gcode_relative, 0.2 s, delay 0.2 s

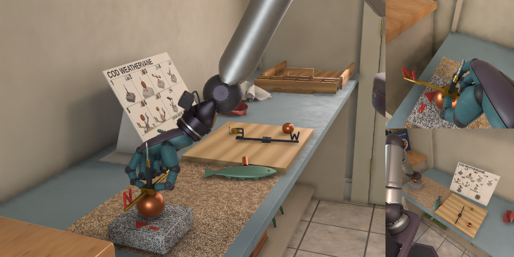R 656 171 894, 18 39 -90, 92 -40 1, 12, tips 17 28 107, 18 65 108, 6 45 62, -10 43 56, -22 42 51. Base. Camera 557 988 1257, 1 -96 -28, -100 0 -3

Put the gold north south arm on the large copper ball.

G91 G1 X0.4 Y-0.4 Z0.3 A0.0 B0.0 C0.0 S27.0
M100 (thumb) -0.5 -5.2 0.4
M100 (index) -0.9 6.4 -1.0
M100 (middle) 0.0 -0.7 5.6
M100 (ring) 0.1 -2.3 4.2
M100 (little) -0.5 -1.1 3.2
